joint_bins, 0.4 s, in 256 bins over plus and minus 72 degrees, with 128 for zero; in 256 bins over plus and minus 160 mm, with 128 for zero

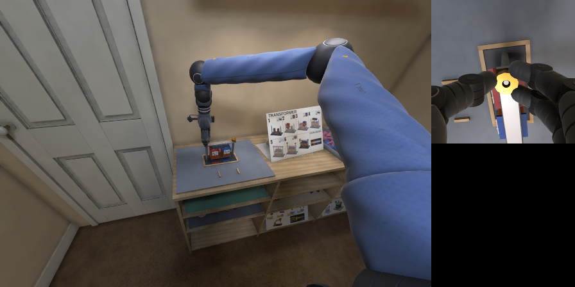R joints 110 27 -107 97 -81 17 168, 796 -105 160, 0 0 -100, 98 -18 0, 14, tips 0 -18 175, 15 16 177, -15 21 178. Torso joints 596. Camera 143 -23 627, 79 -17 -59, -21 -98 0

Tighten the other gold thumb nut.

132 127 122 129 132 131 107 33 128 111 134 128 140 132 128 143 133 128
